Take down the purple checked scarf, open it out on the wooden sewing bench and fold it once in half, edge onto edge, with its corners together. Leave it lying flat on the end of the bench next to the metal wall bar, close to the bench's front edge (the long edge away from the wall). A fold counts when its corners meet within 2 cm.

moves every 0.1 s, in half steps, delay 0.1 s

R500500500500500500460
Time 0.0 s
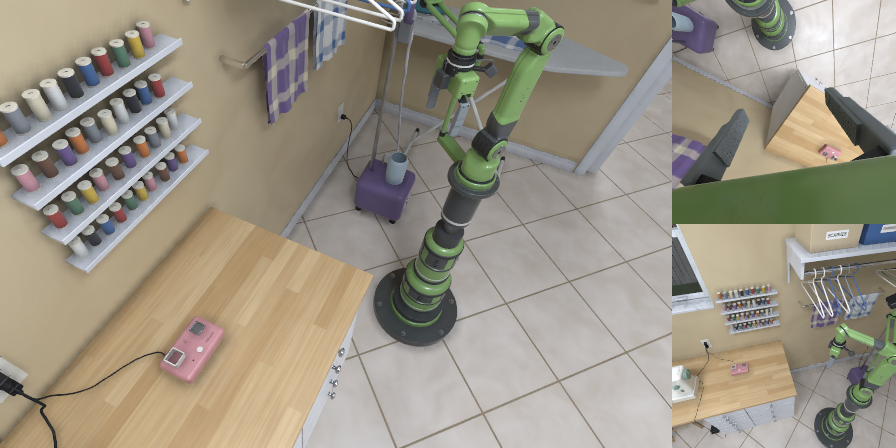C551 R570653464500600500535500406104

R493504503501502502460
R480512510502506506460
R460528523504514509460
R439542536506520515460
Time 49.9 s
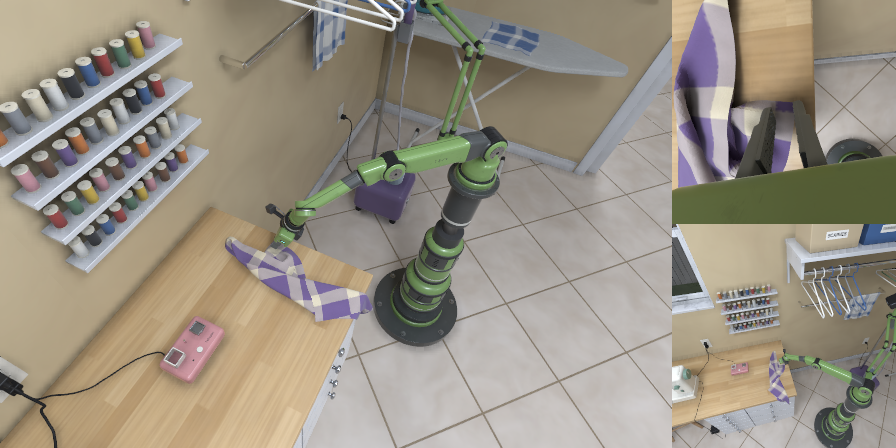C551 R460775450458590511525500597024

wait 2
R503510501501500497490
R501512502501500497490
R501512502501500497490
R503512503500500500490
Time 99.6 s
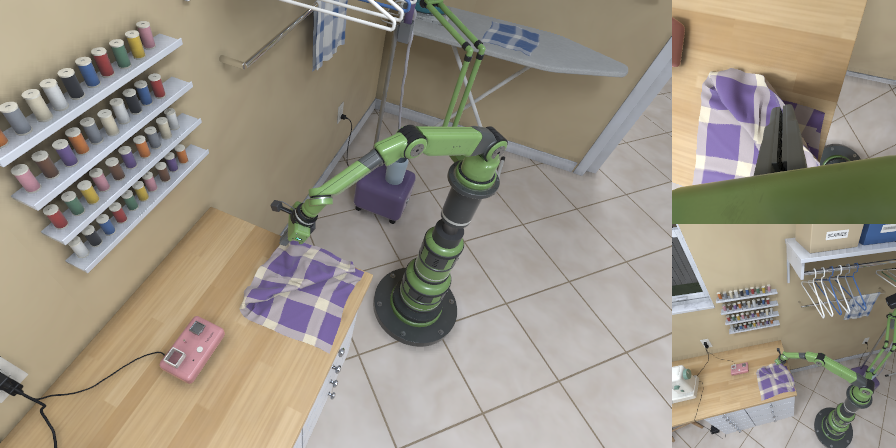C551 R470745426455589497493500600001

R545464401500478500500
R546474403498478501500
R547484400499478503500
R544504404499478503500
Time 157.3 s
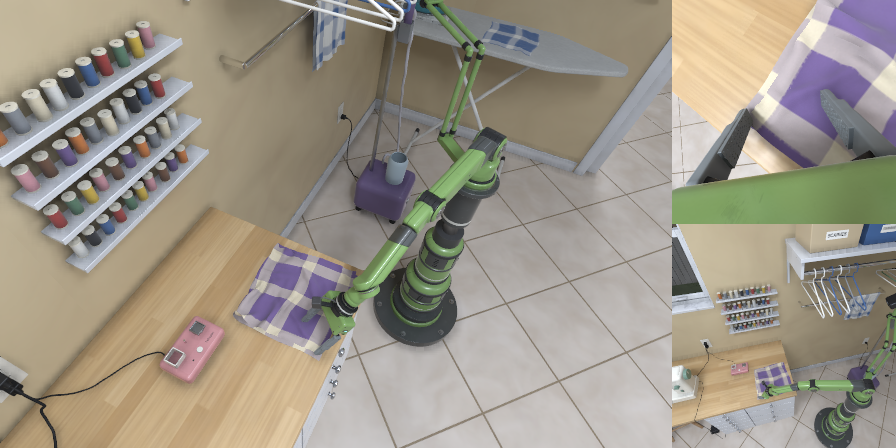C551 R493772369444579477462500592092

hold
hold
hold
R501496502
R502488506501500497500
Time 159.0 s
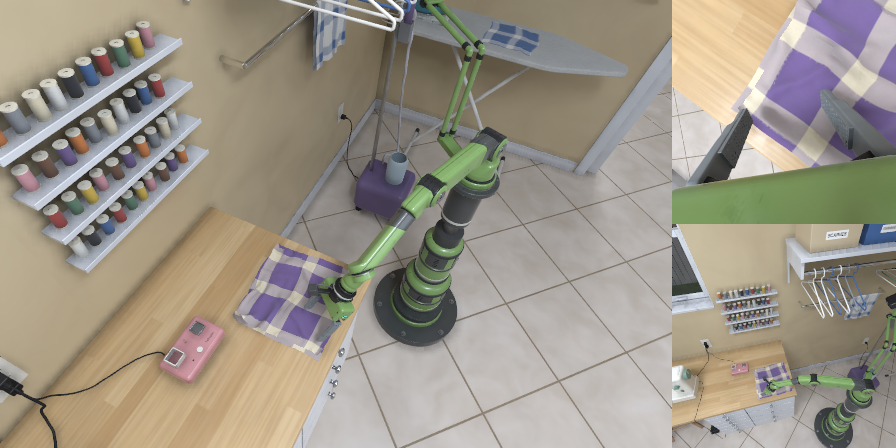C551 R495765376453586479460501592083

R492508480496494512460
R493510477495494513460
R493510477494494511471
R494518481497494508500
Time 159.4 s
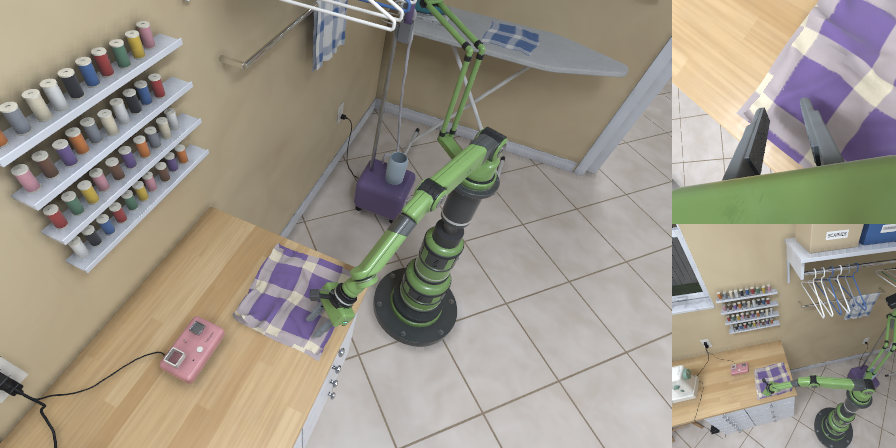C551 R493767371447581475457500590027

R496524484498496505500
R498528490
R500526494
R499522498
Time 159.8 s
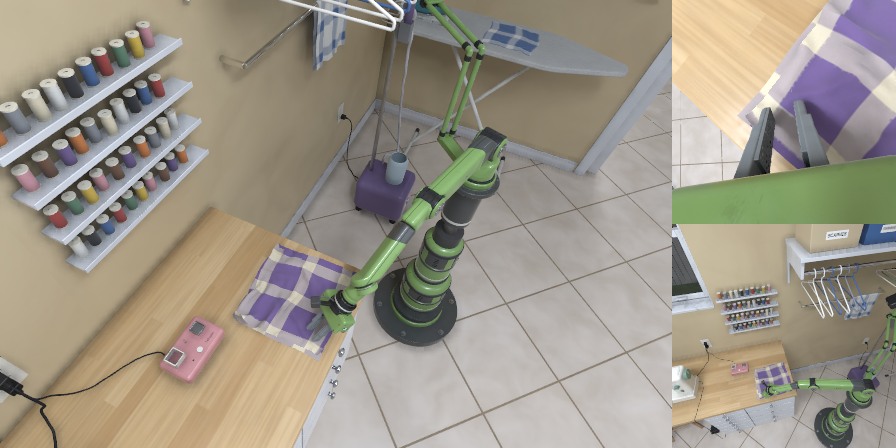C551 R493773369446579473456500590026

R500514500
hold
R500502500
hold
hold
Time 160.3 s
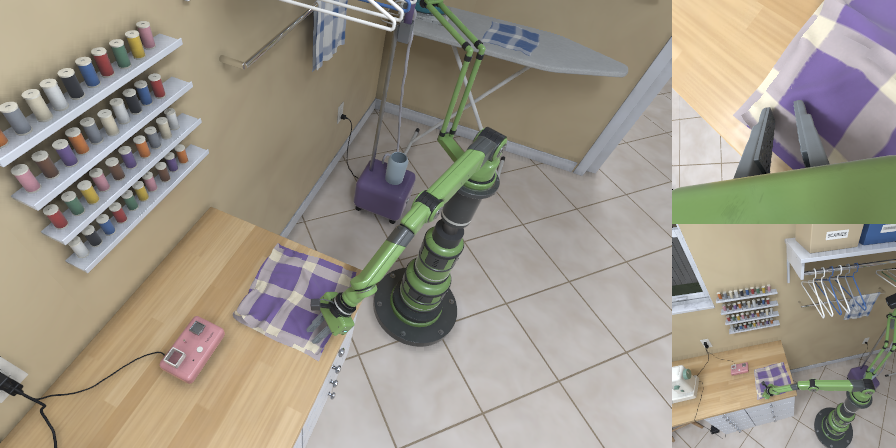C551 R493774369445579473455500590026

R500504500500500500490
R498504501500500500490
R500504500500500500490
hold
R500502500500500500496
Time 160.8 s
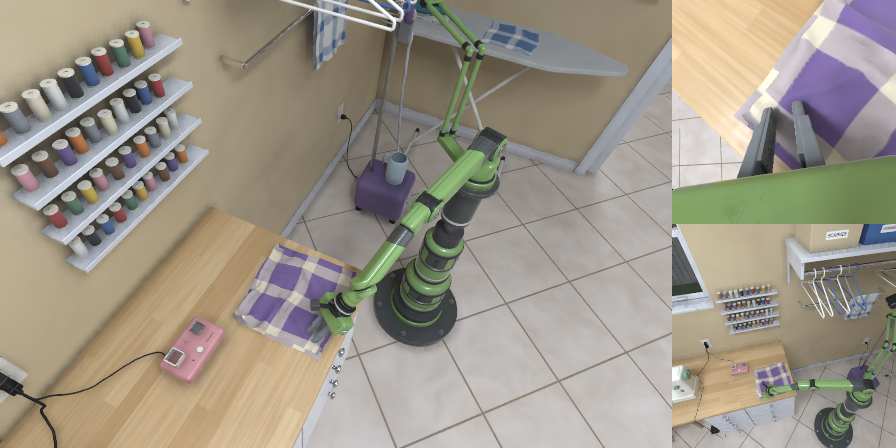C551 R493774369445579473455500590016

hold
hold
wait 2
R500498500
hold
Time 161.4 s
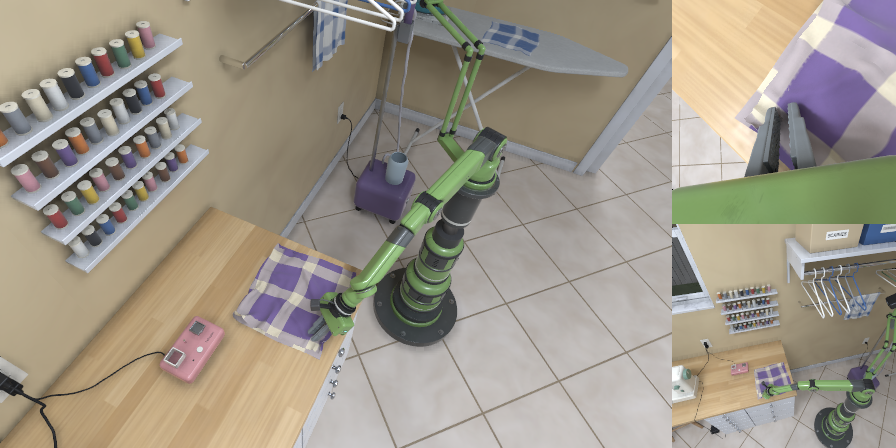C551 R493775369445579473456500590013

hold
hold
hold
R500500500500500500494
R500502500500500500494
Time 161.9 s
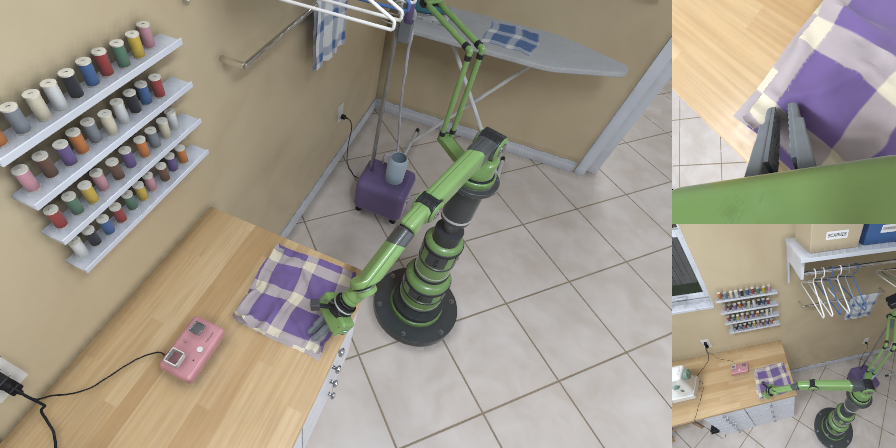C551 R493774369445579473455500590012

R500502500500500500494
hold
R500500500500500500495
hold
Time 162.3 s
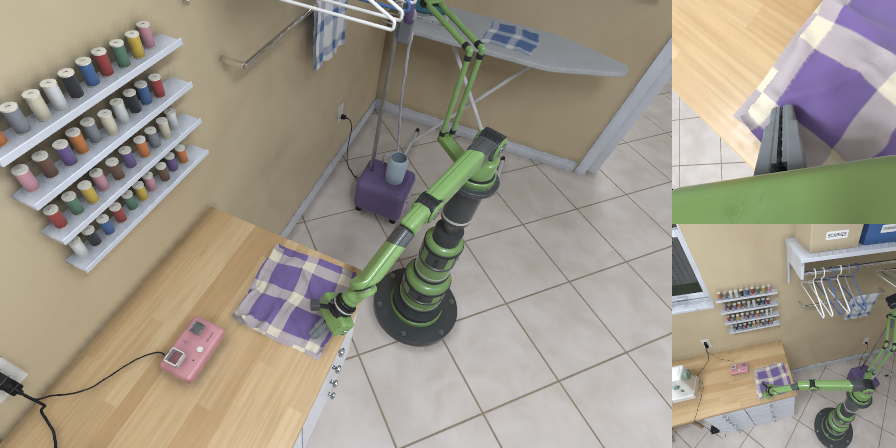C551 R493775369445579473456500590000

hold
R502492499500500500535
R504486500
hold
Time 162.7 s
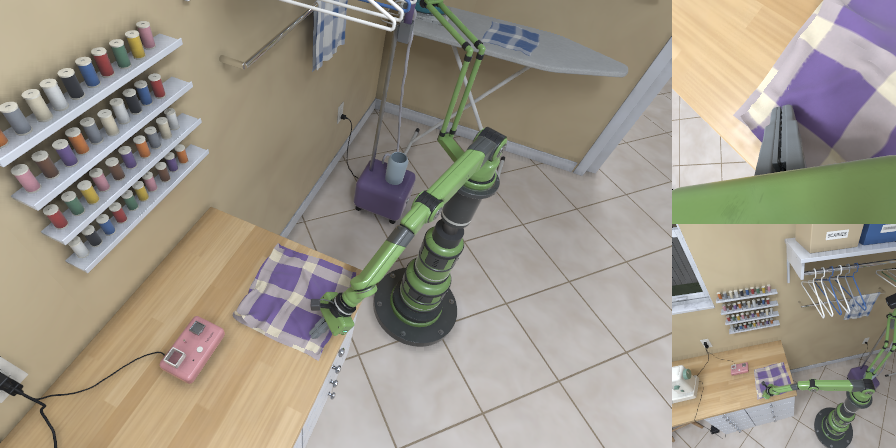C551 R493773369445579473455500590011

R501502502
R500508500
R500508500
hold
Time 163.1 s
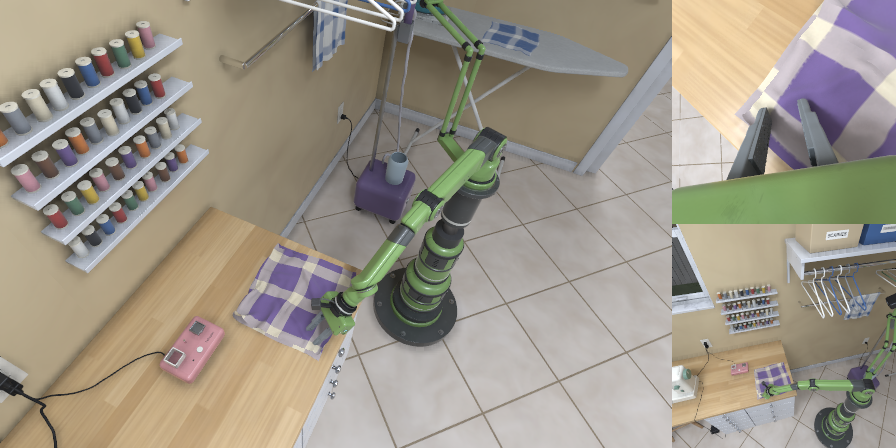C551 R493774369445579473455500590035

hold
R500504500500500500490
R500506500500500500490
R500506500500500500490
R500504500500500500490
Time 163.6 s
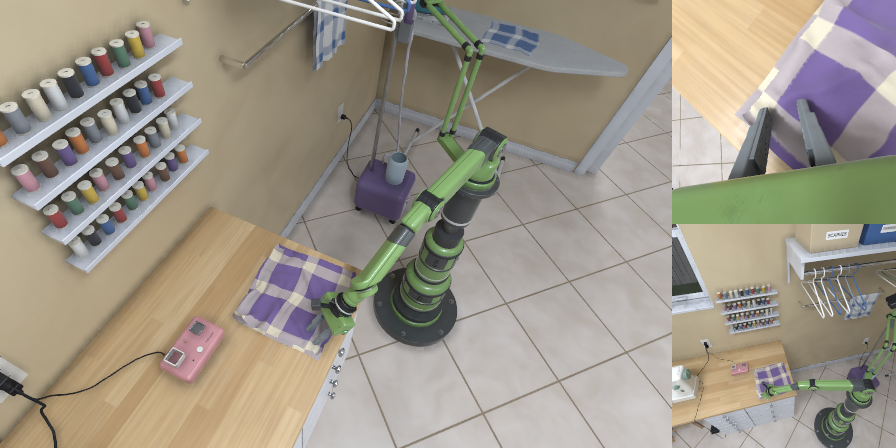C551 R493774369445579473455500590025

hold
hold
hold
hold
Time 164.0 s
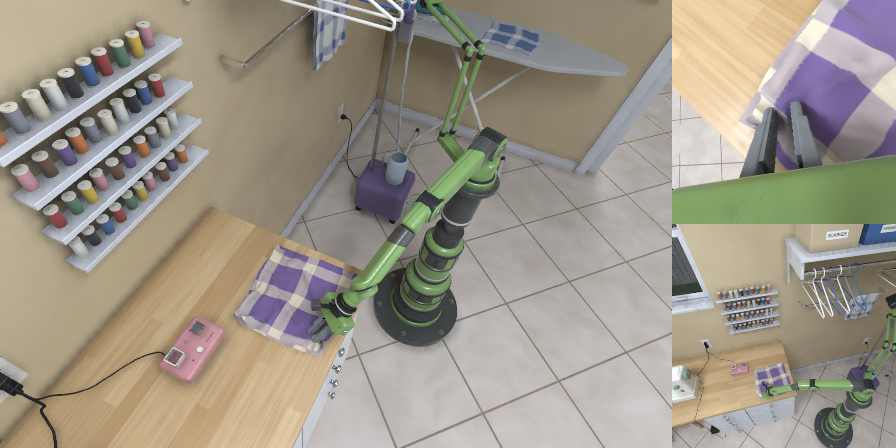C551 R493774369445579473455500590019

hold
R500500500
R500498500
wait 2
R498498501
hold
R500498500
